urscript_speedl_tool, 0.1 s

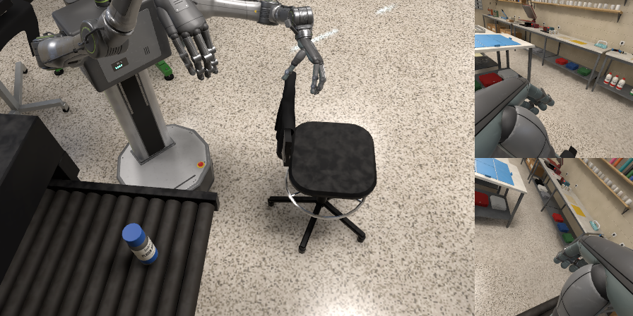R -141 610 733, -2 100 -3, 60 -1 -80, 114, tips 18 -11 147, 25 123 149, 5 123 149, -15 124 145, -33 122 123. L 165 1015 1033, -42 72 -55, -76 4 64, 113, tips 18 9 148, 25 -121 149, 5 -123 149, -15 -122 145, -33 -121 123. Camera 2145, -5 82 57, 100 7 0

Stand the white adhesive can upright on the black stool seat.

speedl(in_tool([-0.112, 0.118, 0.161, -0.05, -0.20, 0.05]), a=5) # right
rq_move(3) # right
set_thumb([0.001, -0.011, 0.006]) # right
set_index([0.000, 0.000, 0.000]) # right
set_middle([0.000, 0.000, 0.000]) # right
set_ring([0.000, 0.000, 0.000]) # right
set_little([0.000, 0.000, 0.000]) # right
speedl(in_tool([0.082, -0.008, 0.211, 0.08, 0.53, -0.10]), a=5) # left
rq_move(21) # left
set_thumb([0.000, -0.062, 0.010]) # left
set_index([0.000, 0.026, 0.003]) # left
set_middle([0.000, 0.000, 0.000]) # left
set_ring([0.000, 0.014, 0.000]) # left
set_little([0.000, 0.000, 0.000]) # left
